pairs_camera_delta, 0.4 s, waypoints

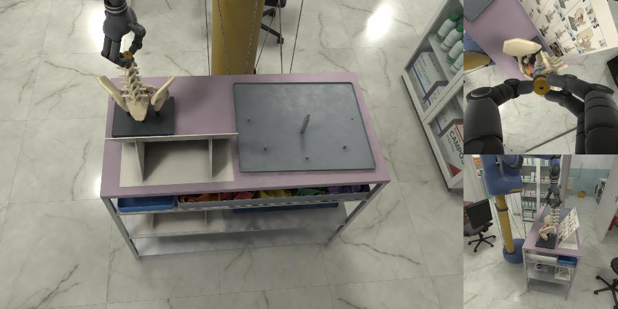R -329 -311 1215, -5 52 85, -56 69 -46, 18, tips 0 -22 159, 15 18 159, -15 17 160. Base. Camera 2159, 6 -50 -86

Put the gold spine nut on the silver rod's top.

position x=-1 y=+0 z=-1 rotation rx=-0.2 ry=-0.1 rz=-0.4 grip=+4 thumb thumb_x=+0 thumb_y=-2 thumb_z=+0 index index_x=+0 index_y=+2 index_z=+0 middle middle_x=+0 middle_y=+2 middle_z=+0 | base forward=+0 left=+0 turn_left=+0.0
